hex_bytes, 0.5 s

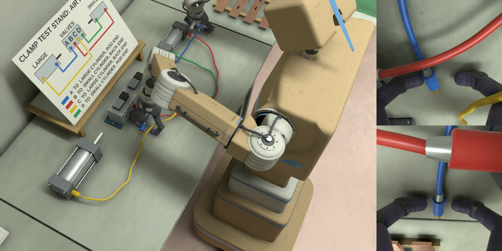R 65 1254 1230, 15 94 31, -90 0 44, 30, tips 0 -24 130, 0 23 130. L -143 1254 726, -17 94 -30, 88 0 -48, 37, tips 0 27 130, 0 -27 130. Base. Camera 1254, 1 86 51, 100 -1 0

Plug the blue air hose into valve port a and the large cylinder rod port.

800800800800800800C2880080080080080080080A8008027E78017BCB3F800800800800800800800800800
